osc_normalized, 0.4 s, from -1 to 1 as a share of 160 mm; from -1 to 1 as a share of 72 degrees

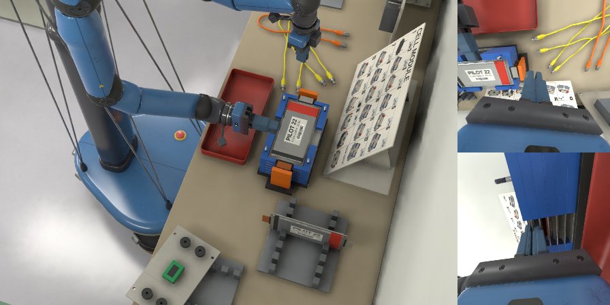R 510 -84 86, 100 -1 0, 0 0 -100, 6. L 535 100 198, 5 -1 -100, 27 96 0, 4. Base. Camera 704 -1035 1677, -16 46 -87, 95 31 -2

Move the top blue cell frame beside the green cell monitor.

[-0.001, 0.002, 0.007, 0.002, -0.005, 0.002, 1.00, 0.000, 0.000, 0.000, 0.000, 0.000, 0.000, 0.85, 0.000, 0.000, 0.000]
